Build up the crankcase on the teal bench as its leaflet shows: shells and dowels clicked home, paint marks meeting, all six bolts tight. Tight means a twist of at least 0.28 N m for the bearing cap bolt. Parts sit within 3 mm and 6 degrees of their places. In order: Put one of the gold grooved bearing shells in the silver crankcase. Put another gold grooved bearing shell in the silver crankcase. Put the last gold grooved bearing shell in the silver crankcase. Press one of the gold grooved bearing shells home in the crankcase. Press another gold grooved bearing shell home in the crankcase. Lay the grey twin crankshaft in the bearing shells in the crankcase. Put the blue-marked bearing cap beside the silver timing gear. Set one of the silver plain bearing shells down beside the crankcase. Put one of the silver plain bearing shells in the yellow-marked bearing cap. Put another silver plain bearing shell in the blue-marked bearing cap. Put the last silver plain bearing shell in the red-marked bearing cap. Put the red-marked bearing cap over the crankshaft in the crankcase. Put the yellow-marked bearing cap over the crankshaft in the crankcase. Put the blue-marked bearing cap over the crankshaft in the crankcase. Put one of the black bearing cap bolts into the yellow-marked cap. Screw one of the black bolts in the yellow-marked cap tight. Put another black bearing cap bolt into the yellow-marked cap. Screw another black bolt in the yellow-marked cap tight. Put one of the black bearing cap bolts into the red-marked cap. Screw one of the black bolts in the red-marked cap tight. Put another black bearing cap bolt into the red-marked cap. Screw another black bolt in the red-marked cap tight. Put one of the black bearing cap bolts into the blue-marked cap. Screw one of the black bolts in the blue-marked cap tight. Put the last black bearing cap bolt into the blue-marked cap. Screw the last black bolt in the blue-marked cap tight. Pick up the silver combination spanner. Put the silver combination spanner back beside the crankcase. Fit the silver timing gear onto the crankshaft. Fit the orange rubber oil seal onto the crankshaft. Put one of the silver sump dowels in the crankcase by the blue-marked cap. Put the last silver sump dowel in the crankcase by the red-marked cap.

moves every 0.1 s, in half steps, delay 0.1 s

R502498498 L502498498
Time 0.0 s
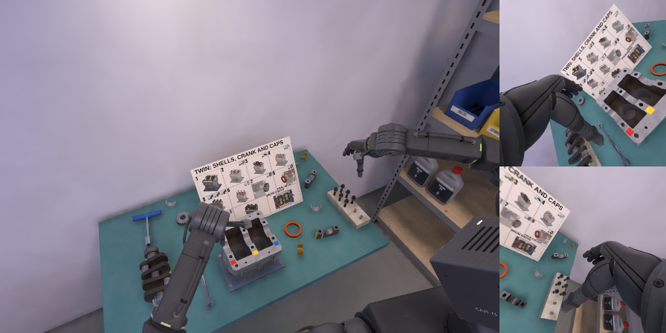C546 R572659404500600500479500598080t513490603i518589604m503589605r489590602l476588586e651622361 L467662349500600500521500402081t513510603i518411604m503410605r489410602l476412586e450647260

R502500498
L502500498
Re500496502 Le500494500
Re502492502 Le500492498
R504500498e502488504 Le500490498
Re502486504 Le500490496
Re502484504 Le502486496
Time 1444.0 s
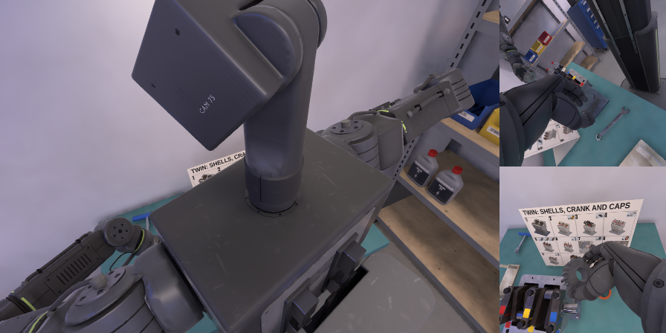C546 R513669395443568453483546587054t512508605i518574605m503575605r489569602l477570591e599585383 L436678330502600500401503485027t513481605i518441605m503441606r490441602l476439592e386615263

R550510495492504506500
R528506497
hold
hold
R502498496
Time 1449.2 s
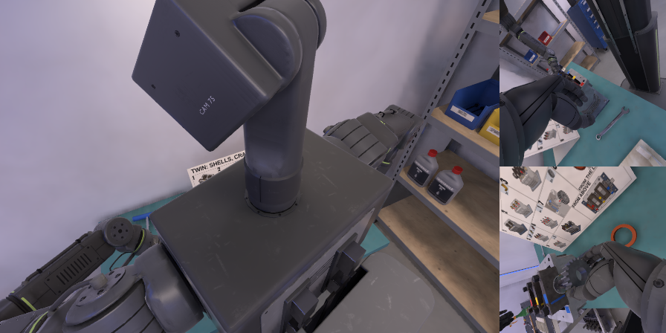C546 R522700378408500460477582553054t513508605i518575605m503575605r489569602l477570591e586612390 L436678330502600500401502485027t513481605i518441605m503441606r490441602l476439592e386615263

R473496483500498502500
R482496487
hold
hold
hold
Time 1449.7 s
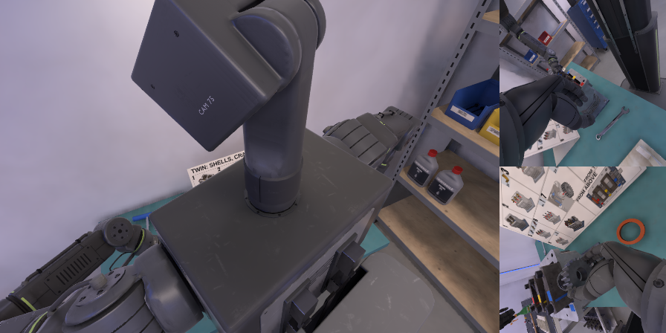C546 R518700376409500459476582552054t512508605i518575605m504576605r489569602l477570591e586613390 L436678330502600500401502485027t513481605i518441605m503441606r490441602l476439592e386615263

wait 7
R500498498
R498496498
R496496498
R494498498
R494498496
R492498494
R490498492
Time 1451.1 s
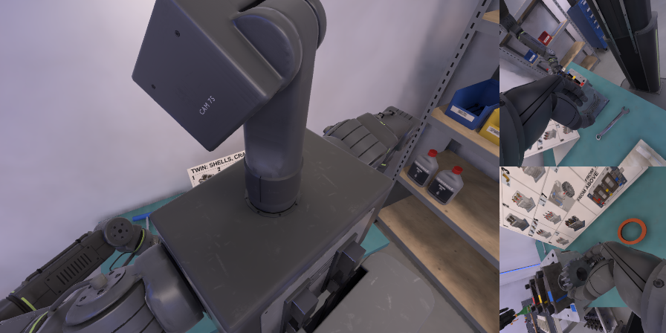C546 R517700376409499459476582552054t512508605i518575605m504576605r489569602l477570591e586613390 L436678330502600500401502485027t513481605i518441605m503441606r490441602l476439592e386615263

R488498492
R486498490t505537490m500485498r501495500
R488498490
R488498490
R488496492
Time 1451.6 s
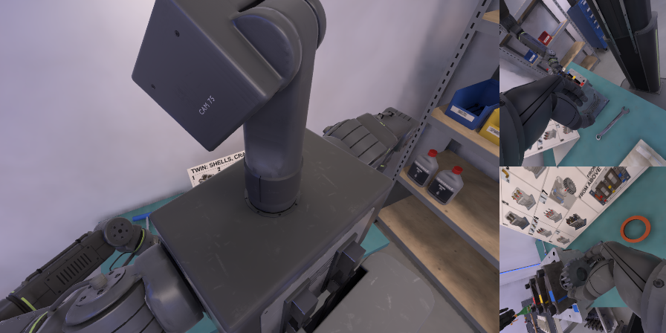C546 R515700375409500459476582552054t512508605i518575605m504576605r489569603l477570591e585614390 L436678330502600500401502485027t513481605i518441605m503441606r490441602l476439592e386615263

R486496492
R486496492
R486498490
R486498490
R486496492
